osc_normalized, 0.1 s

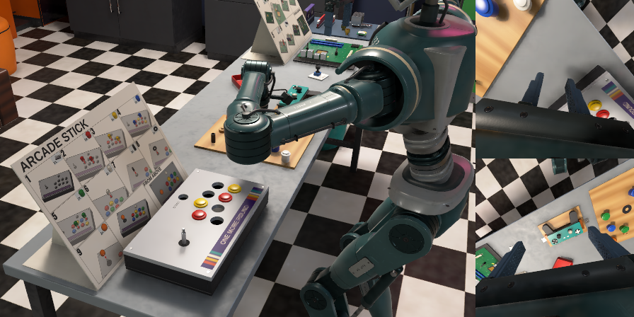R 353 -222 1147, 0 0 -100, 0 100 0, 110. L 328 255 949, 0 0 -100, -67 74 0, 39. Base. Camera -300 1214 1629, 49 -69 -53, -81 -58 1

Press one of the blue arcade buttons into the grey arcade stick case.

[0.000, 0.000, 0.000, 0.000, 0.000, 0.000, -1.00, 0.031, -0.149, 0.000, 0.000, 0.000, 0.000, 0.30, 0.000, 0.000, 0.000]
